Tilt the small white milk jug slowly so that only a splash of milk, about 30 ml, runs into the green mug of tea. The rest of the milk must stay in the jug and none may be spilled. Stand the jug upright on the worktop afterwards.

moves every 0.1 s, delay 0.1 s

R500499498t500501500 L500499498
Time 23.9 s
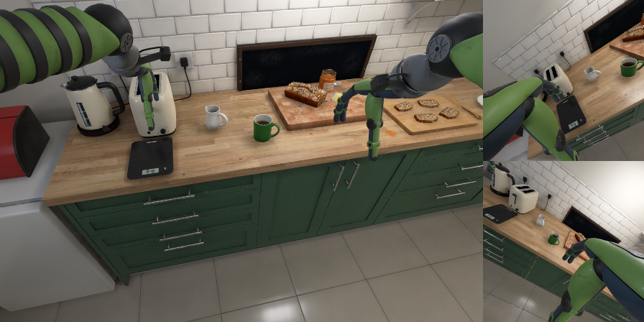C544 R563586361500600500479500598118t515472641i523610644m506610644e590528244 L443590391500600500521500402118t515527641i523390644m506390644e419528274

R498501503t500504502i500495500m500495500
R496504509500501501500t500504502
R491509521500501502500t500507502i500495500m500495500
R488514531500502503500t500505501i500495500m500495500
R483518542501502504500t500505501m500498500
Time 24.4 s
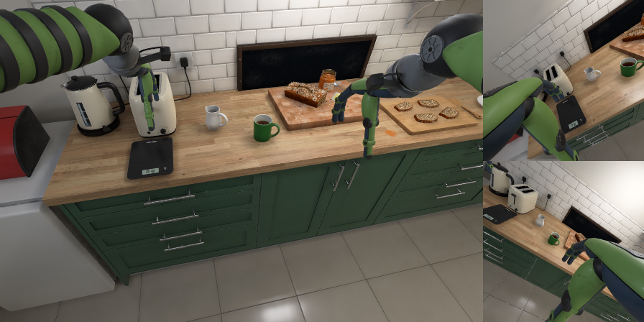C544 R562587365499600500480500598113t515477643i523605644m506606644e589527247 L443590391500600500521500402118t515527641i523390644m506390644e419528274

R481521550501503504500t500514503i500490501m500494500
R478523554501503505500t500503501i500498500m500499500
R478525556501504505500t500509502i500493501m500495500
R478525556501503505500t500492498i500504500m500501500
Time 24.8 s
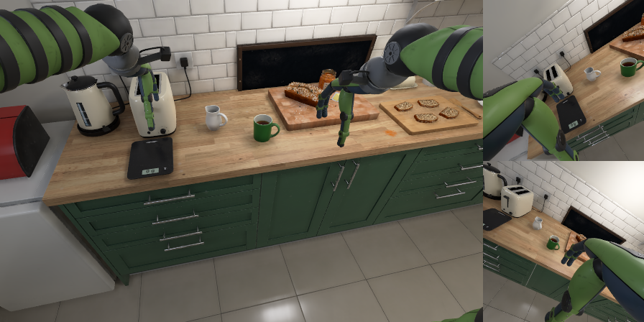C544 R555594381494600500483499598095t515488645i523597644m506600644e588525265 L443590391500600500521500402118t515527641i523390644m506390644e419528274

R479525556501503505500
R478524556501503506500i500505499
R478525555501504506500
R477524555502504506500
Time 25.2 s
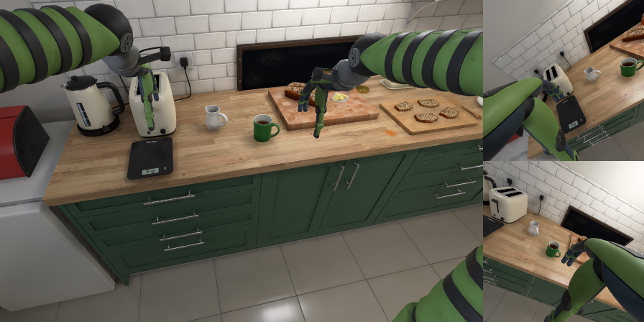C544 R547603401488599500486498599104t515481643i523601644m506601644e585527287 L443590391500600500521500402118t515527641i523390644m506390644e419528274

R477525555502504505500
R476525554502505506500
R474525553502505507500
R472525552503506508500
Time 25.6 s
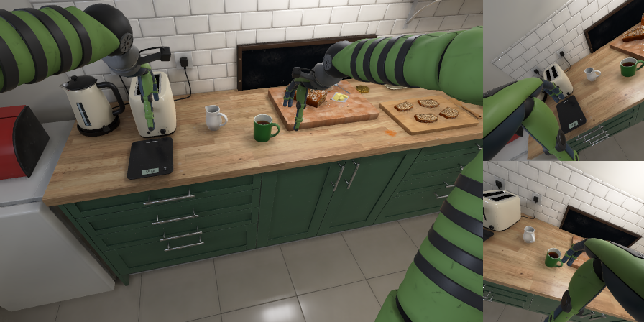C544 R539613421481598502492497600106t515481643i523601644m506601644e581533307 L443590391500600500521500402118t515527641i523390644m506390644e419528274

R470525551504507508500
R469526549504508509500
R467526548505509510500
R465527546505510511500
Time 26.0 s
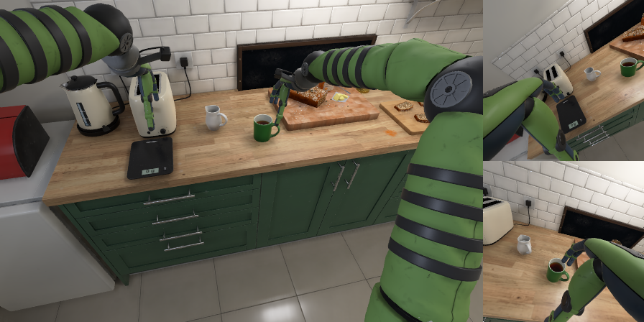C544 R528622440472596506500494600106t515481643i523601644m506601644e574542324 L443590391500600500521500402118t515527641i523390644m506390644e419528273

R464527544506511512500
R461527542506511513500
R460527540507512514500
R457528538507514514500
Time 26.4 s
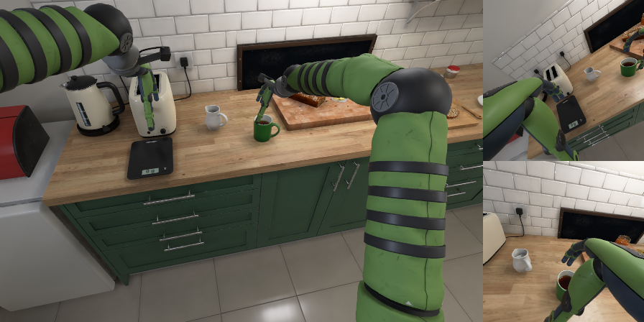C544 R515632456460590515513490599106t515480643i523601644m506601644e563552337 L443590391500600500521500402118t515527641i523390644m506390644e419528273

R455528535508515515500
R454527532508516516500
R455526528508516516500
R457523524508515515500 L500499499
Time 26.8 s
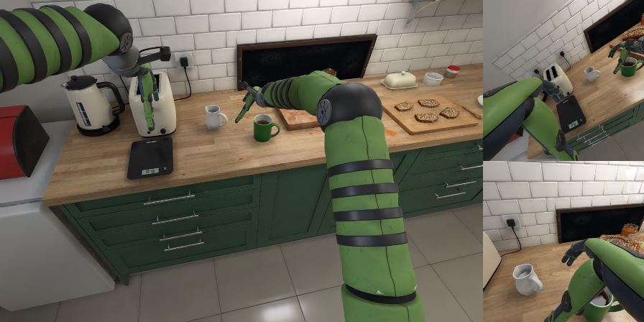C544 R499642470448580529532486594106t515480643i523601644m506601644e545563345 L443590391500600500521500402118t515527641i523390644m506390644e419528273

R460520519508514513500
R468515514507511511500
R475510510505509509500
R486505506504506506500
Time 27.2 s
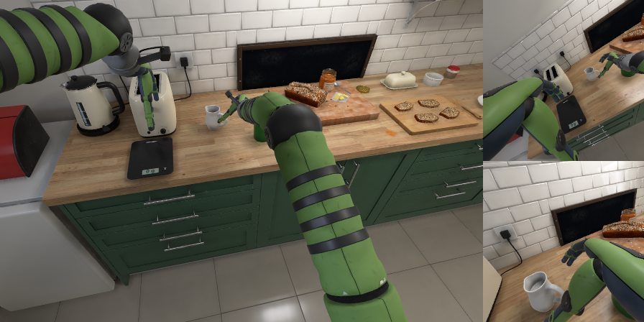C544 R485649479442568544549486586106t515480643i523601644m506601644e524575347 L443590391500600500521500402118t515527641i523390644m506390644e419528273

R493502502
hold
R500499499
hold
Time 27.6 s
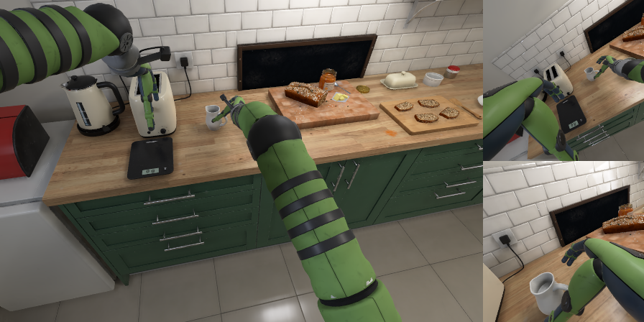C544 R481650481440563549554486583106t515480643i523601644m506601644e517579347 L444590391500600500521500402118t515527641i523390644m506390644e419528273

hold
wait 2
R502498498
hold
hold
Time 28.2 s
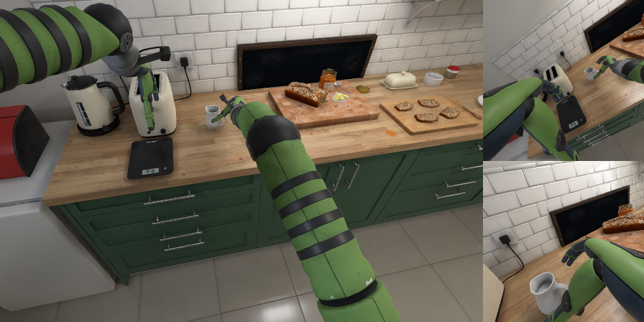C544 R481651481441563549554486583106t515480643i523601644m506601644e517579347 L443590391500600500521500402118t515527641i523390644m506390644e419528273

hold
R500500499
R497506502
R494514505500499500500
R488525510500498500500
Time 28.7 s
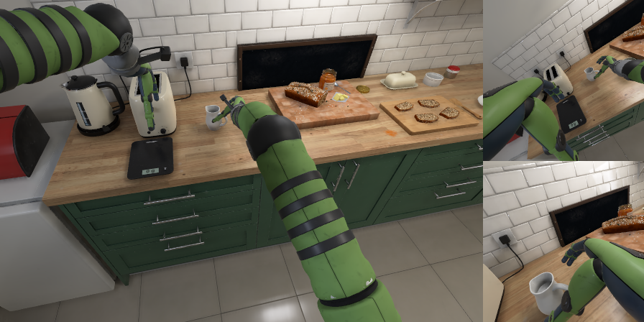C544 R481651481441563549554486583106t515480643i523601644m506601644e517580347 L444590391500600500521500402118t515527641i523390644m506390644e419528273

R484532514500497500500
R479537517
R476534519
R478527516
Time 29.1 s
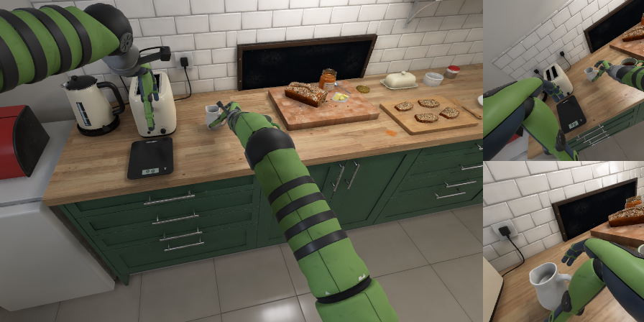C544 R476661486439564547552486585106t515480643i523601644m506601644e516593352 L444590391500600500521500402118t515527641i523390644m506390644e419528273

R483518512
R491509505
R496503501
hold
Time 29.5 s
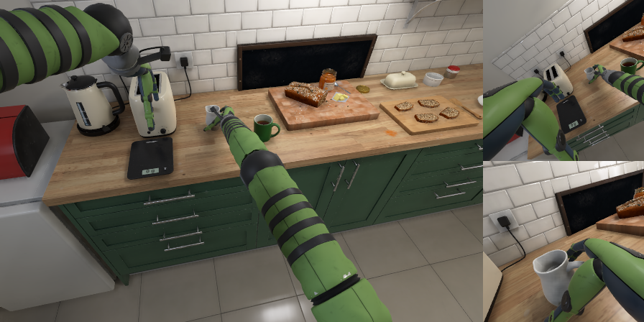C545 R468672489439564547551486585106t515480643i523601644m506601644e512612352 L442593389500600500521500402118t515527641i523390644m506390644e418531272

hold
hold
Rt500505500i500494500m500494500
Rt500506502i500489500m500489500
Rt500511500i500488500m500488500
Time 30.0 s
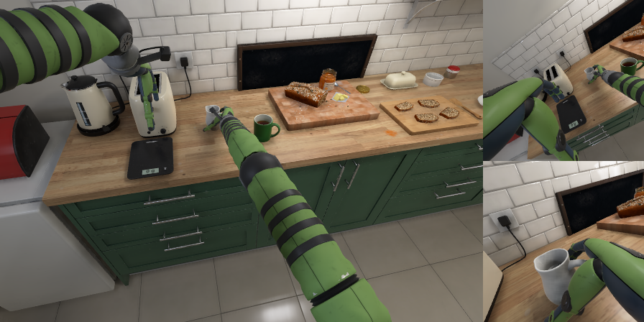C544 R469670491439564548551486585104t515481643i523600644m506600644e513610354 L444590391500600500521500402118t515527641i523390644m506390644e419528273

Rt500509500i500488500m500488500
Rt500506499i500488500m500488500
Rt500506500i500495500m500495500
Rt500506499i500495500m500495500
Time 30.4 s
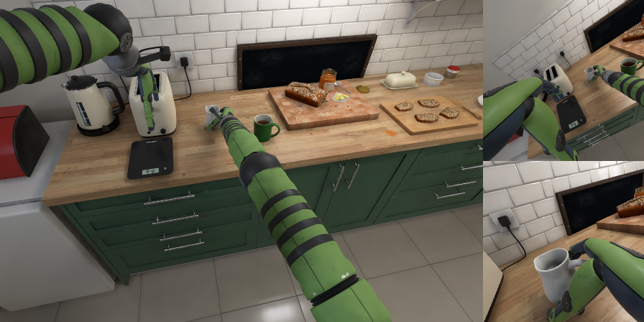C544 R469670491439564548551486585078t515491646i523584644m506585644e513610354 L444590391500600500521500402118t515527641i523390644m506390644e419528273

Rt500503501i500499500m500499500
Rt500510505i499487498m500491498
Rt501523507i498479497m500487497
Rt501533505i498475495m500485496
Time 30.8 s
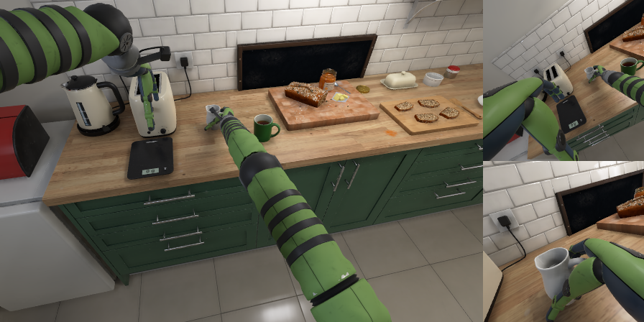C544 R469670491439563548552486585080t515490645i523585644m506584644e513610354 L444590391500600500521500402118t515527641i523390644m506390644e419528273

Rm500487497
hold
Rm500486497
Rt501529504
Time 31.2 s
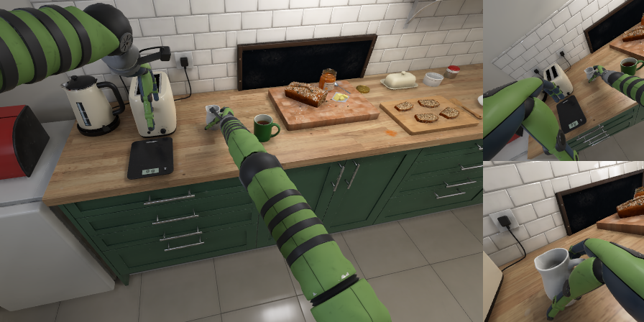C544 R469670491439563548552486585074t515493646i523583644m506583644e513610354 L444590391500600500521500402118t515527641i523390644m506390644e419528273

hold
hold
R501493498
R502486497
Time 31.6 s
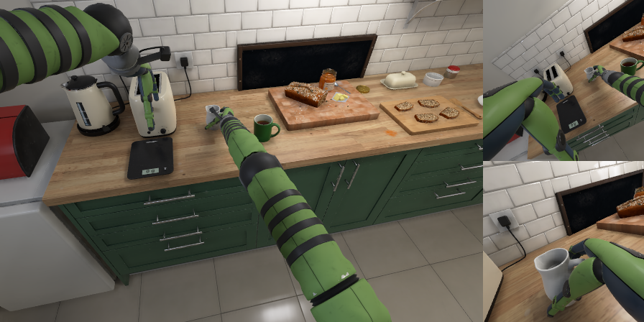C544 R469670491439564548552486585071t515497648i523583644m506583644e513610354 L444590391500600500521500402118t515527641i523390644m506390644e419528273

R503475496
R504463494
R508454489500501500500
R513449483499502499500t503525503i498476495m500486496
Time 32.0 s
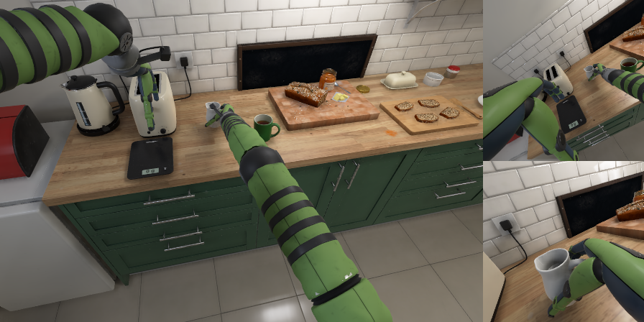C545 R468666488439563548551486585071t514497648i523583644m506583644e512606351 L442593389500600500521500402118t515527641i523390644m506390644e418531271

R520451473498506498500
R527458463498509498500
R534469454498513497500
R539478450497515497500
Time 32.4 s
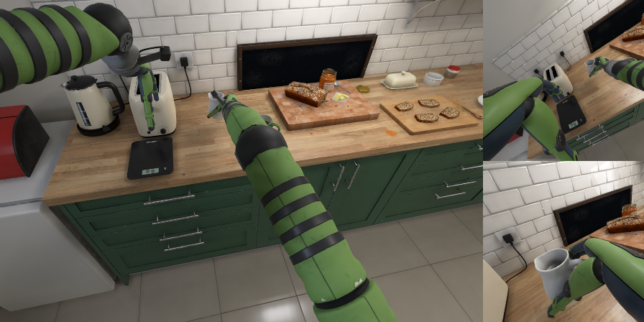C545 R474651481443565550556486582071t514496648i524582644m506583644e509585343 L442593389500600500521500402118t515527641i523390644m506390644e418531271

R542485449496517496500
R544487450496518496500
R547490453495518495500t504525503
R550494458494517495500
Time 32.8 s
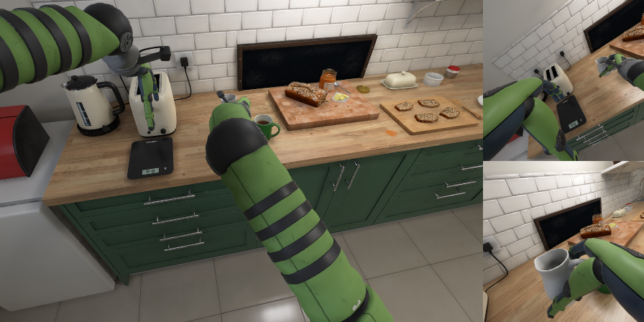C544 R490642465455569557570487570071t514496648i524582644m506583644e498569328 L444590391500600500521500402118t515527641i523390644m506390644e419528273

R554499465493517494500
R557503471491517493500
R557507479490516493500e489511497
R554510486490514493500e496512506
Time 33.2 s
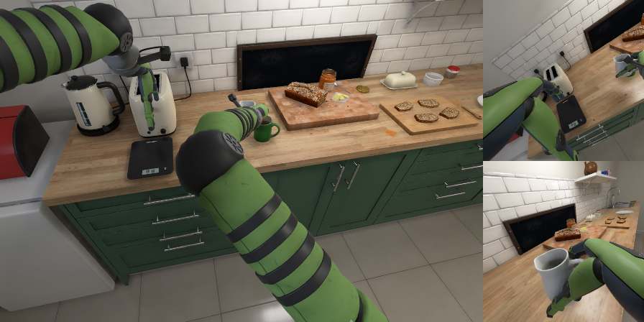C544 R509642453471575559582487556071t516496648i524582644m506582644e489567318 L444590391500600500521500402118t515527641i523390644m506390644e419528274

R549511493491512494500e501513513
R541511496492509495500e502513515
R530507498494507496500e504510513
R521505499495505497500e503509511
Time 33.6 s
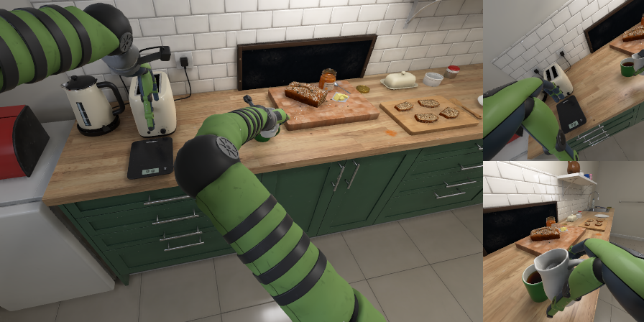C544 R527647449486583553589487544071t516496648i524582644m506582644e489571320 L443590391500600500521500402118t515527641i523390644m506390644e419528273

R512502499e502506507
hold
hold
Rt501525503
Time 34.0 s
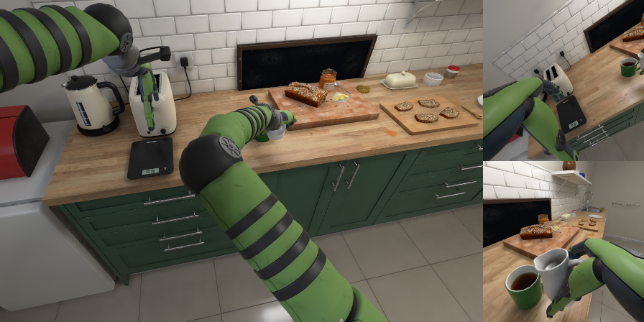C544 R532649449490586550590487541071t516496648i524582644m506582644e489572323 L444590391500600500521500402118t515527641i523390644m506390644e419528273

hold
hold
R501498500499500499500
R500498501498500499500
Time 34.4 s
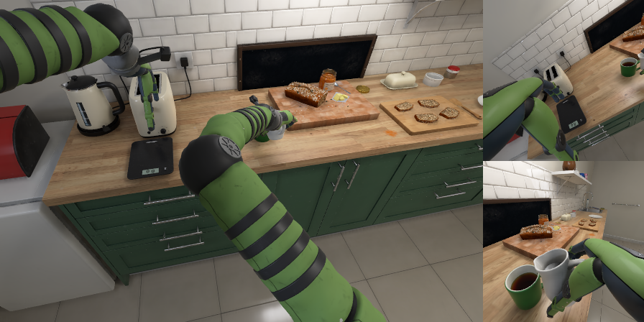C544 R532649449490586550590487541071t515496648i523581644m506582644e489573323 L444590391500600500521500402118t515527641i523390644m506390644e419528273

R499499503496500498500
R498500503494501497500
R497501505492501496500
R496500506491501495500
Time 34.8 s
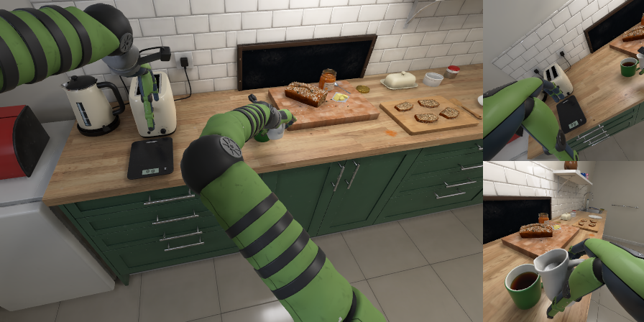C544 R532649450492588546590486541071t515495648i524581644m506581644e490574324 L444590391500600500521500402118t515527641i523390644m506390644e419528273

R496500507490500495500
R497500507489500495500
R497498506489500496500
R498497505489500496500
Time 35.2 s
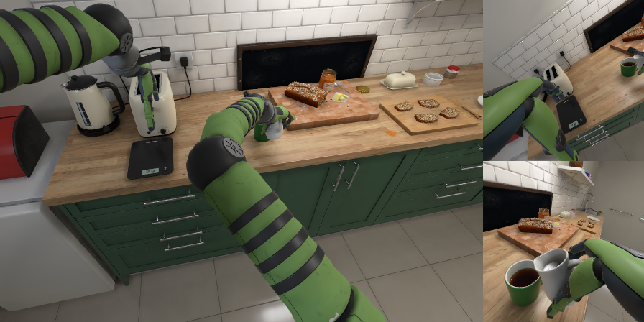C544 R531651452498593536590486542071t515495648i524581644m506581644e491578328 L444590391500600500521500402118t515527641i523390644m506390644e419528273

R498496504490500496500t501529502i498478495m500488497
R499496503490500496500
R499496502491500496500
R500496500492500497500
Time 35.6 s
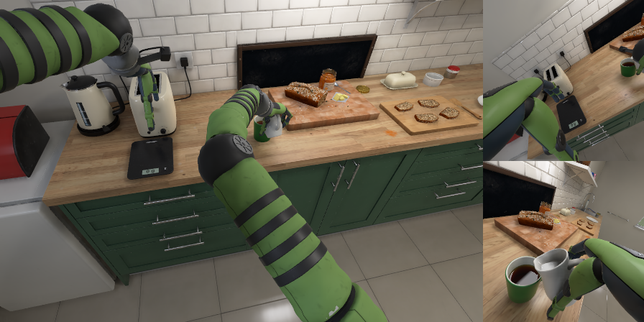C544 R530650453503597523589487544074t514493646i524582644m506583644e495581334 L444590391500600500521500402118t515527641i523390644m506390644e419528273

R500496499493500497500
R501497499493500497500
R500498499494500497500
R501499499494500498500
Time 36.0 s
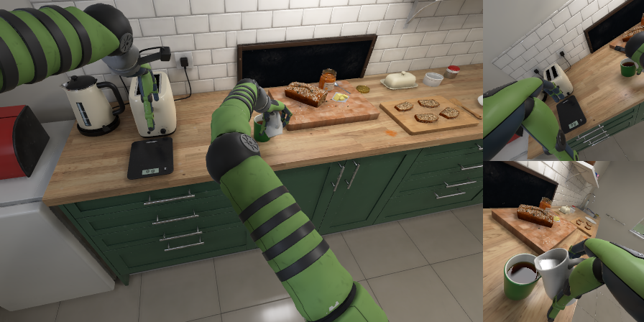C544 R530650453507599514589488545076t514492645i524583644m506583645e498583337 L444590391500600500521500402118t515527641i523390644m506390644e419528273

R500498499494500498500
R500497499495500498500
R500498500495500498500
R500498499496500498500
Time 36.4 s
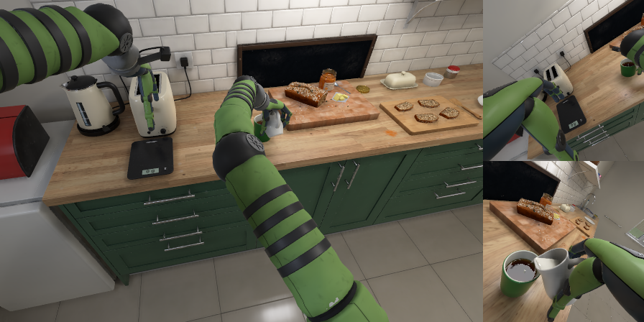C544 R531650453510599506588488546076t514492645i524583644m506584645e501585340 L444590391500600500521500402118t515527641i523390644m506390644e419528273

R500497499496500499500
R501497499497500499500
hold
R500497499498500499500
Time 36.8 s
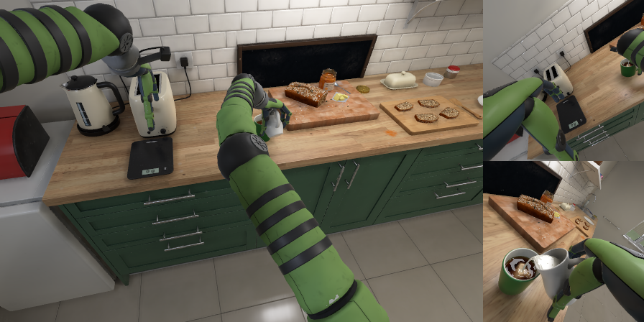C544 R531650452512599501588489546076t514492645i524584644m506584645e503587342 L444590391500600500521500402118t515527641i523390644m506390644e419528273

hold
hold
hold
hold
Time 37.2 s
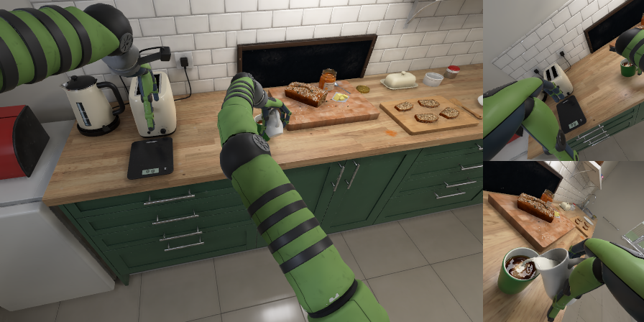C544 R531650452513599499588489546076t514492645i524584644m506584645e503588343 L444590391500600500521500402118t515527641i523390644m506390644e419528273

hold
hold
hold
R501497499499500499500
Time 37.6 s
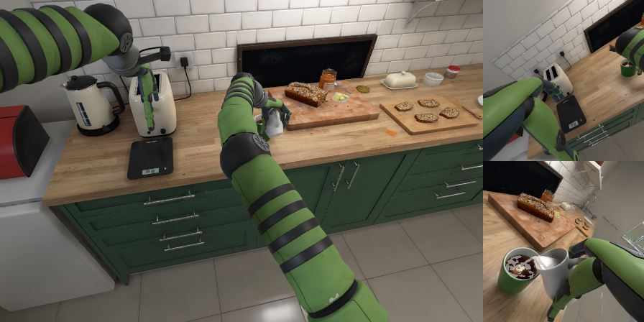C544 R531650452513599499588489546076t514492645i524584644m506584645e503588343 L444590391500600500521500402118t515527641i523390644m506390644e419528273

hold
R500498499498500499500
R500498499
hold
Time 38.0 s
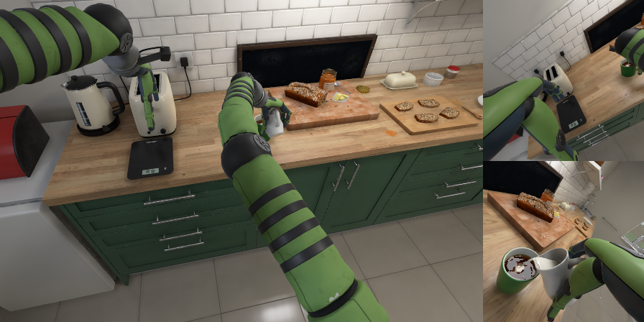C544 R531650452514599498588489546076t514492645i524584644m506584645e504588344 L444590391500600500521500402118t515527641i523390644m506390644e419528273

R500497499499500500500
hold
R500498499498500499500
R501498499
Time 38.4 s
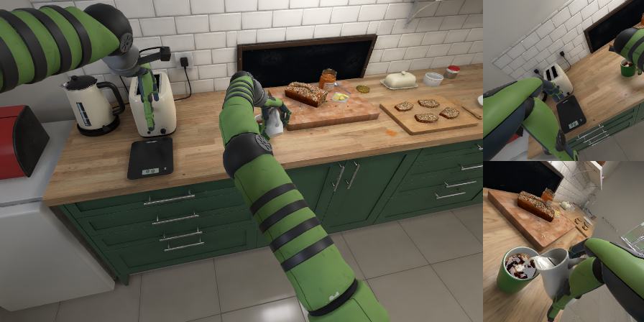C544 R531650452514599496588489547076t514492645i524584644m506584645e505589345 L444590391500600500521500402118t515527641i523390644m506390644e419528273

R501498499498500499500
hold
R500497499
hold
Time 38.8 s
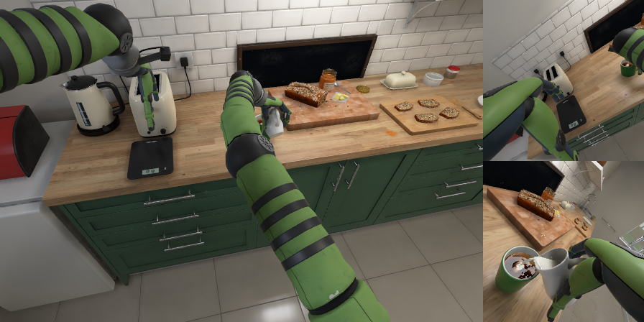C544 R531650452515599494588489547076t514492645i524584644m506584645e506590346 L444590391500600500521500402118t515527641i523390644m506390644e419528273

R500498499501500500500
R500499498504500502500
R500499498508500503500
R500498497512500505500
